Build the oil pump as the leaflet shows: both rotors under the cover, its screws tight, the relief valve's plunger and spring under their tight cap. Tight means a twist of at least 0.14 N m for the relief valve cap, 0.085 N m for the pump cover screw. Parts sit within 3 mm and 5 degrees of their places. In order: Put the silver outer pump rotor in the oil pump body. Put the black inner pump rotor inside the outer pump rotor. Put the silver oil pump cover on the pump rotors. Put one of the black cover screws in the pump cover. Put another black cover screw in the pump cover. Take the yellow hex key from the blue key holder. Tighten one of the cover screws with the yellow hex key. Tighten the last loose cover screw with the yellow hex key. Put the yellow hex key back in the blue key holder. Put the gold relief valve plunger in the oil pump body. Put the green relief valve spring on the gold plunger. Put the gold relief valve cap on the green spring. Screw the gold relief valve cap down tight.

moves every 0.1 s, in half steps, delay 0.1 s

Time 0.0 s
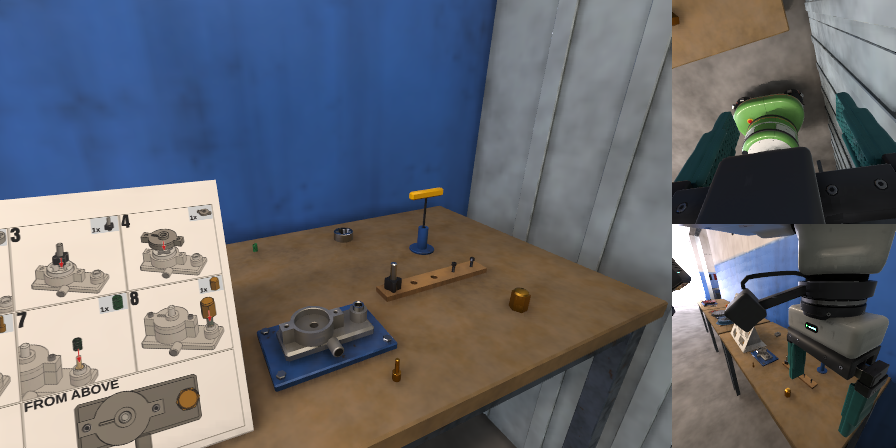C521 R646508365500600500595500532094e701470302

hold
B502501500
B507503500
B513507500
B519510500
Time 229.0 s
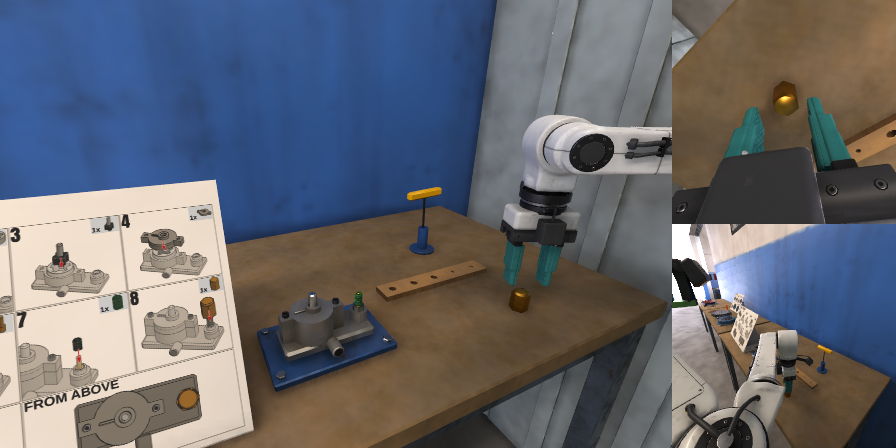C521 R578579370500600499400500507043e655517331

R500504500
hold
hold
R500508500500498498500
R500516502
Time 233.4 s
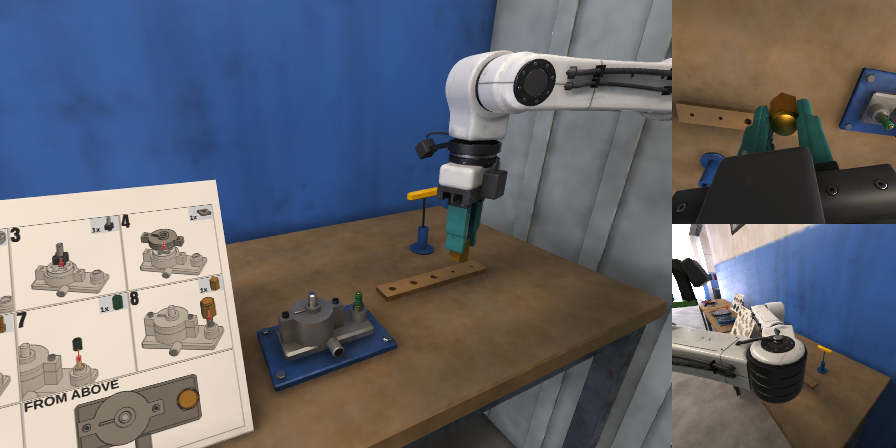C521 R544558364500600500431500427026e631502352

R435494489500464500500
R435496489500464500500
R437496487502462500500e441492522
R437498487502462502500
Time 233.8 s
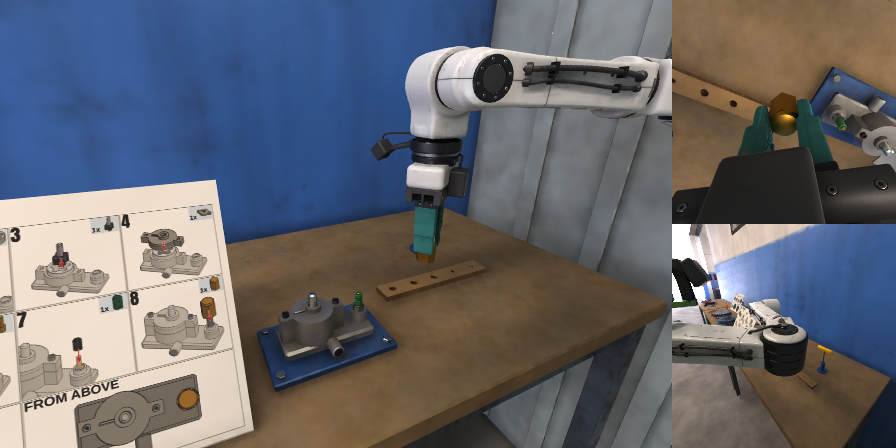C521 R530557362500600500454500411026e618502358

R437498487500464502500
R435500487500464500500
R435502485500462500500
R439508484500462500500e437500509
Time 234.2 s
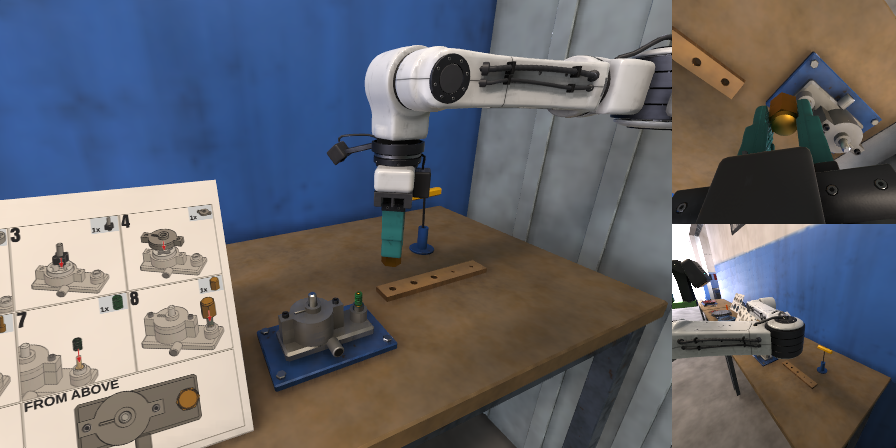C521 R517557359500600500480500402026e604501362

R443516484500466500500
R457528489500478502500
R475538493500492502500
R490534497
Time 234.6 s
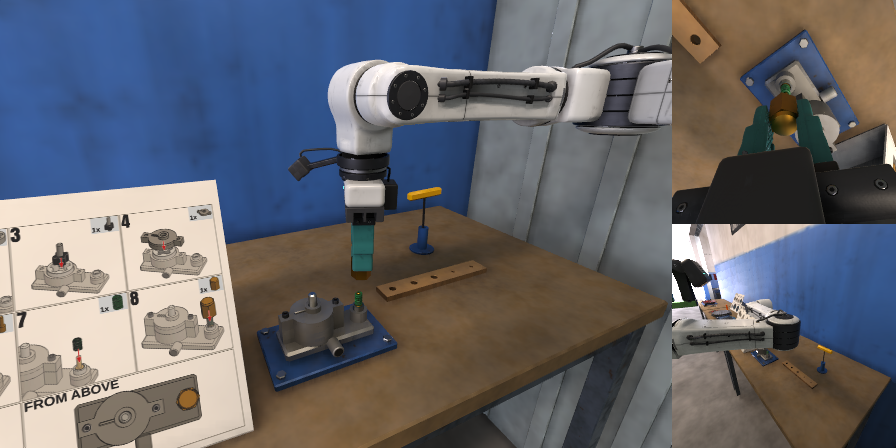C521 R506562356500600500500500400026e592503363

R496524498
R500512500
hold
hold
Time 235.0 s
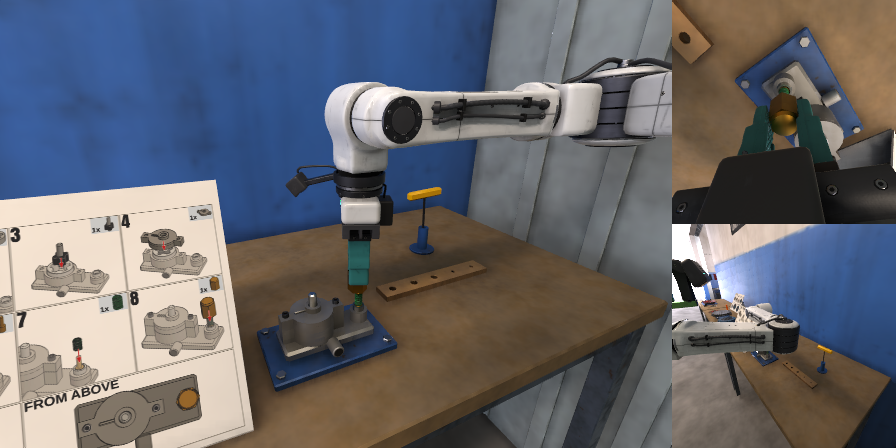C521 R505566356500600500500500400026e591507363

hold
R502502500
R502504498
R502506498
R500508500
R500508500
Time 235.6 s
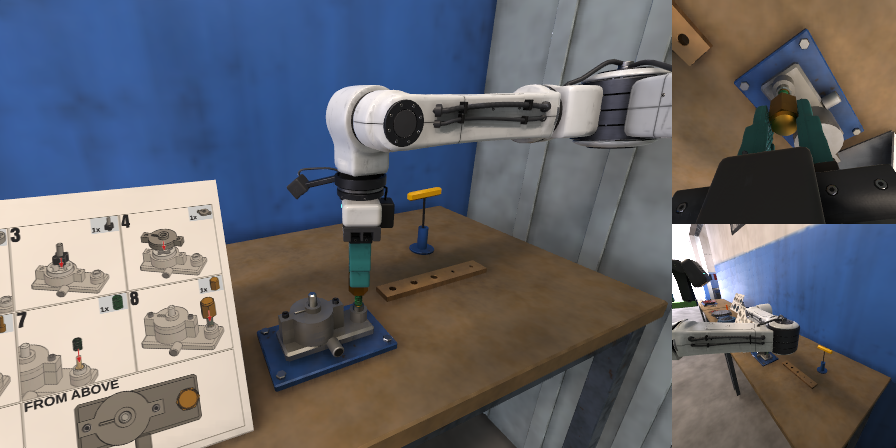C521 R506567356500600500500500400026e592508363

R500508500
R500508500
R500508500
hold
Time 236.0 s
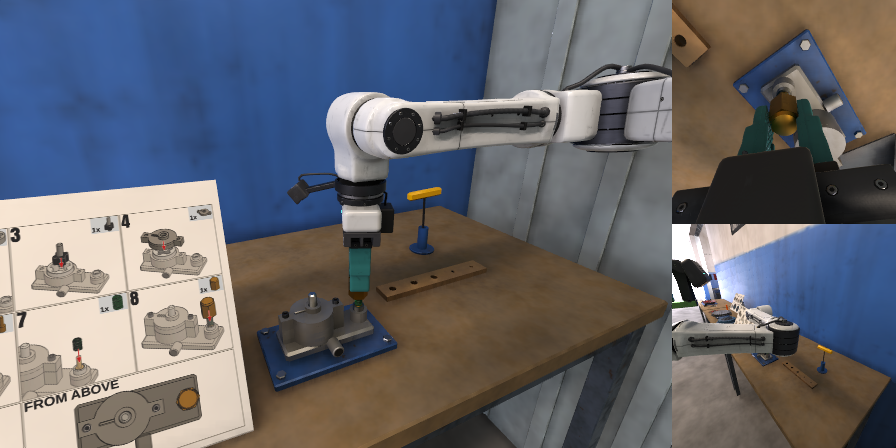C521 R506569356500600500500500400026e592509363

hold
hold
R500502500
R502506500
R502506498
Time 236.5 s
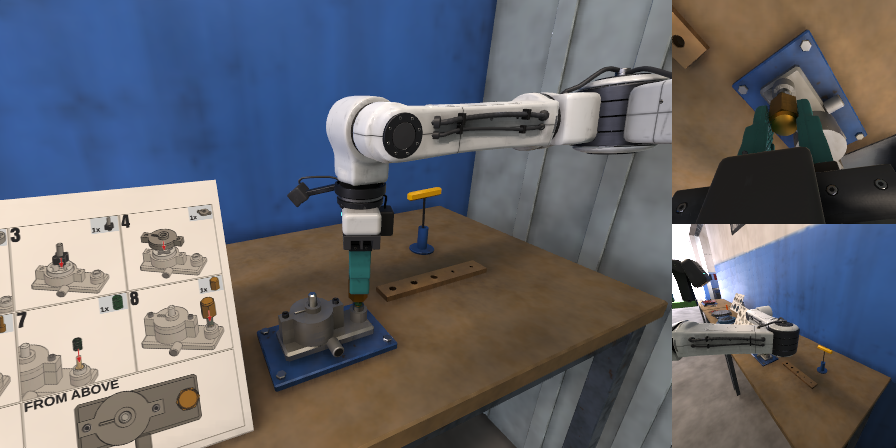C521 R506570356500600500500500400026e592509363

R500506500e498496500
R500506500
R500506500
R500508500
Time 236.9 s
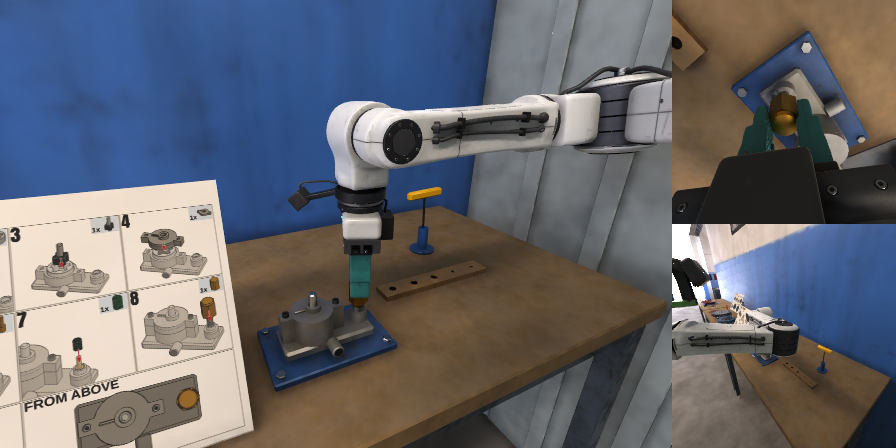C521 R506572356500600500500500400026e592509363

R500506500
hold
hold
R500500500
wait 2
R500500500
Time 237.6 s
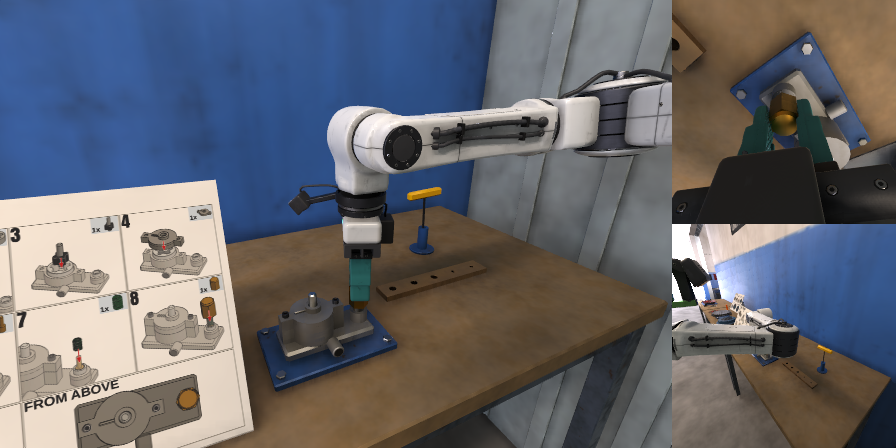C521 R506573356500600500500500400026e592510363

R500502500
R500504500
hold
R500502500
R500502500
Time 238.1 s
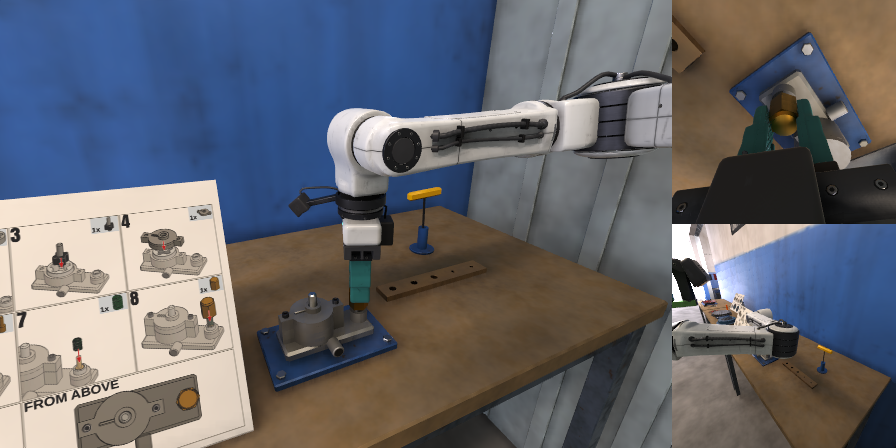C521 R506574356500600500500500400026e592511363

R500502500
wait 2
R500502500
R500502500500502500500
R500502500500516500500
R500502500500534500500
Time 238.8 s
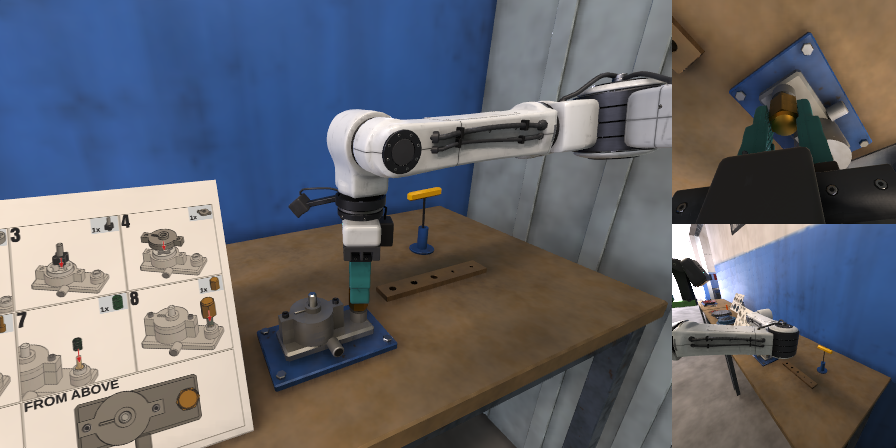C521 R506574356500600500498500400026e592511363

R500502498500554500500
R500502498500570500500
R500502498500578500500e500512498
R500502498500580500500
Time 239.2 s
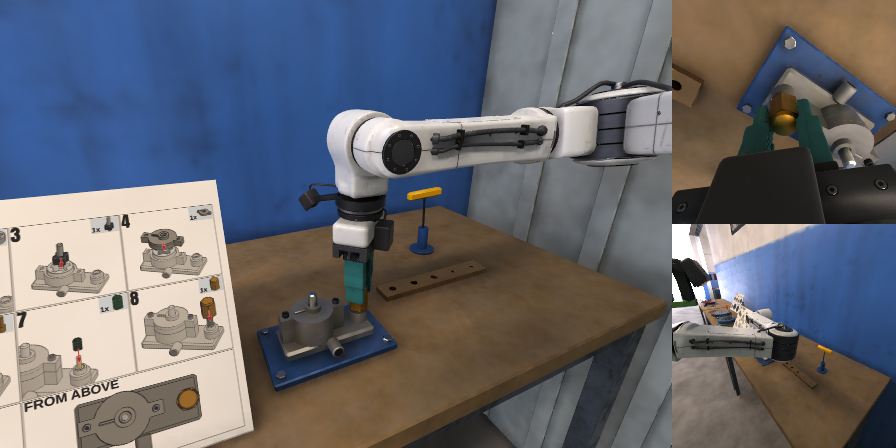C521 R506574356500600500458500409026e592513362

R500502498500580500500
R500502500500580500500
R500502500498580500500e498514498
R500502500498580500500
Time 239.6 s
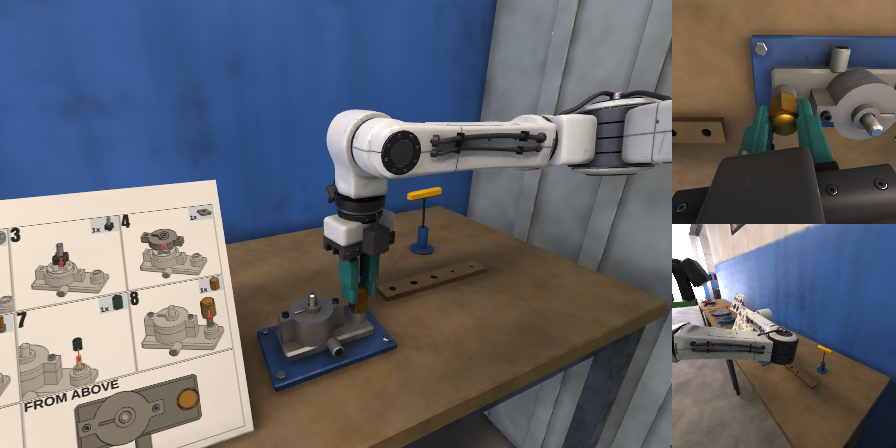C521 R505574356500600500415500448026e592517362

R500502500500580500500
R500502500500580500500
R500502500500580500500
R500502500500578500500e498514496
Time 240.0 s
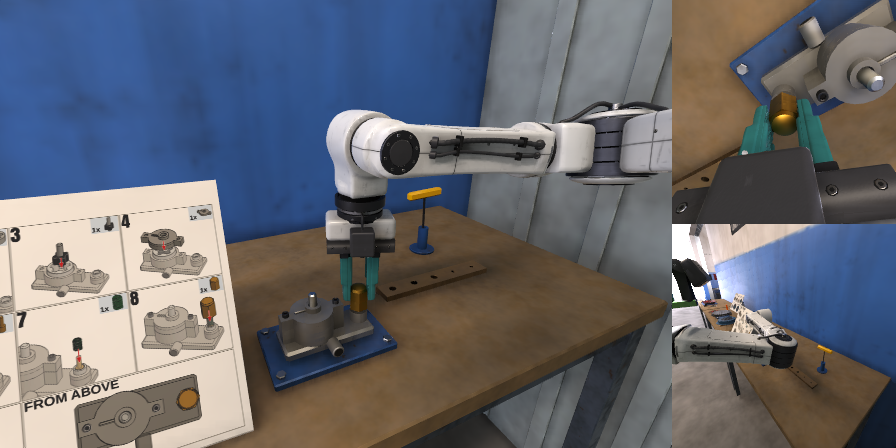C521 R505574356500600500400500504026e591520361

R500502500500578500500
R500502500500580500500
R500502500500580500500
R500502500500576500500e498516496
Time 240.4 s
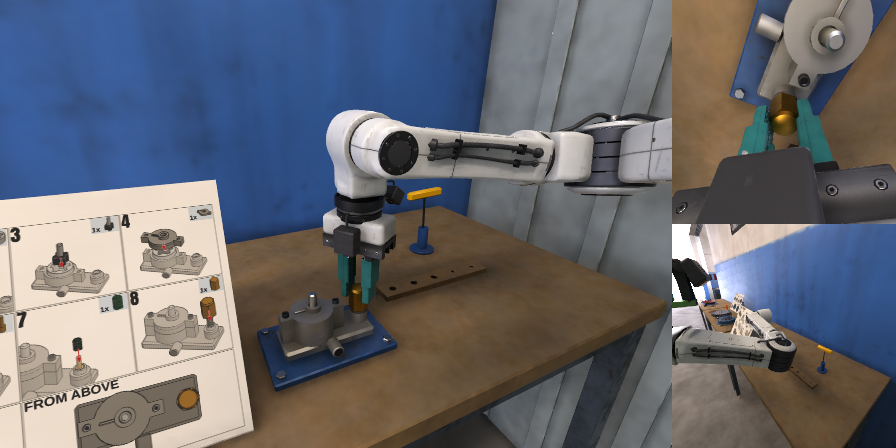C521 R505574356500600500419500558026e591523360

R500502500500562500500
R500502500498546500500e500496502
R500502500500526500500
hold
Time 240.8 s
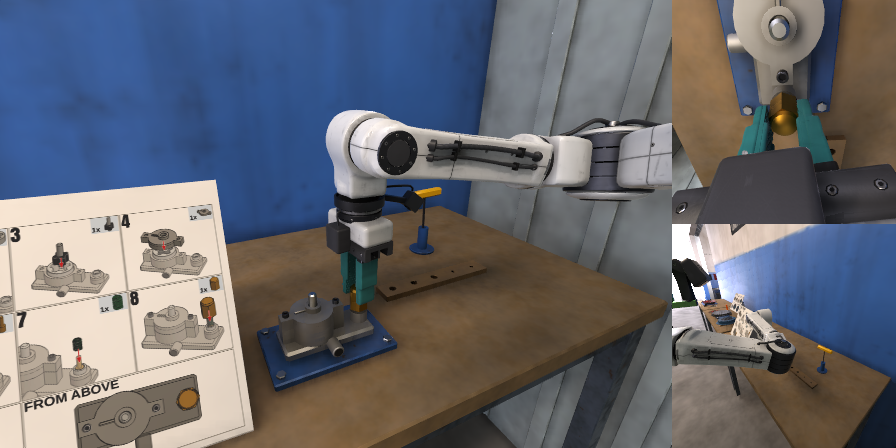C521 R505574356500600500448500586026e591525360

hold
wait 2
R500502500500502500500
R500502500500518500500
R500502500500538500500
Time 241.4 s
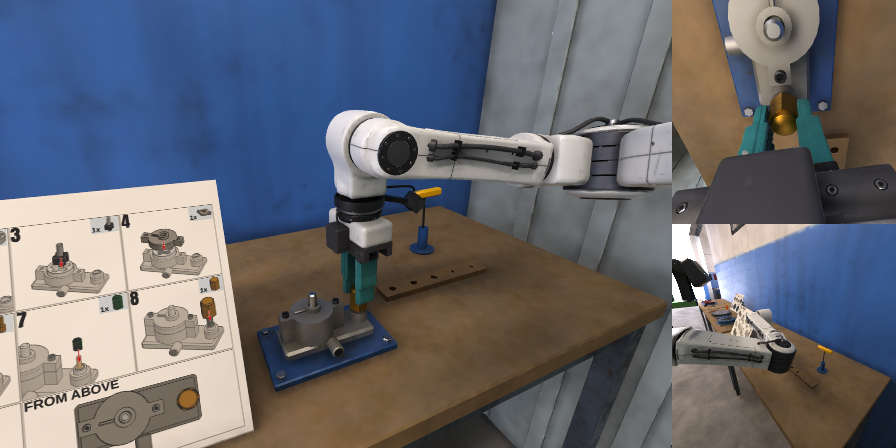C521 R505574356500600500451500587026e591525360

R500502500500562500500e500498500
R500502500500580500500e502480504
R500502500500588500500
R500502500500590500500e500512498
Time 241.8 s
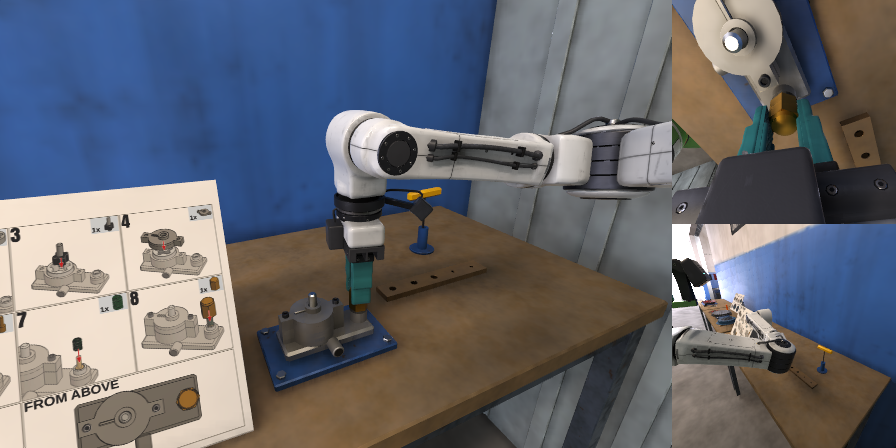C521 R505574356500600500491500600026e591524360

R500502500500590500500e500506500
R500502500500590500500e502488504
R502502500500590500500
R502502500500590500500e500512496
